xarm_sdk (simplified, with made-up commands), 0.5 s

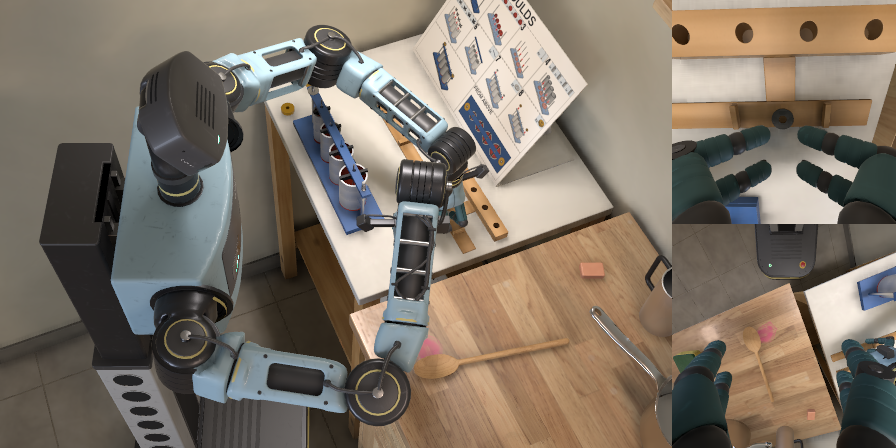R 411 -18 268, 0 0 -100, 0 100 0, 112, tips 19 -66 131, 19 66 131, -19 66 131, -19 -66 131. L 503 226 22, 0 0 -100, 37 -93 0, 22, tips 19 19 109, 19 -19 109, -19 -19 109, -19 19 109. Base. Camera 276 -747 1550, 1 53 -85, 100 -1 0
right.set_servo_cartesian([410.5, -17.8, 267.9, -179.9, 0.0, -179.9])
right.set_gripper_position(850)
right.move_thumb(18.6, -65.8, 131.2)
right.move_index(18.6, 65.7, 131.2)
right.move_middle(-18.6, 65.7, 131.2)
right.move_ring(-18.6, -65.7, 131.2)
left.set_servo_cartesian([503.0, 225.6, 22.1, -179.8, -0.2, 21.6])
left.set_gripper_position(164)
left.move_thumb(18.6, 18.7, 109.4)
left.move_index(18.6, -19.0, 109.2)
left.move_middle(-18.6, -19.1, 109.2)
left.move_ring(-18.6, 19.4, 109.4)
base.move(0.0, 0.0, 0.0)

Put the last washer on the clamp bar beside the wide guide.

right.set_servo_cartesian([410.6, -17.8, 267.8, -179.9, 0.0, -180.0])
left.set_servo_cartesian([502.0, 226.2, -2.1, -179.8, -0.3, 21.6])
left.move_index(18.6, -19.1, 109.1)
left.move_middle(-18.6, -18.8, 109.0)
left.move_ring(-18.6, 19.5, 109.3)
